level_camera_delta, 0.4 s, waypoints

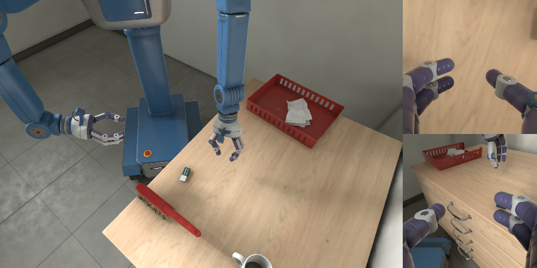R -291 609 495, 95 27 15, 16 -1 -99, 56, tips 0 -37 145, 12 36 147, -12 36 147. L 74 688 435, 0 96 -28, -91 12 39, 36, tips 0 27 145, 12 -26 147, -12 -26 147. Camera 799, -1 80 61, 100 2 0

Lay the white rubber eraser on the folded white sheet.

R500500500500500500501t500500500i500500500m500500500 L352559473532492499501t500500500i500500500m500500500
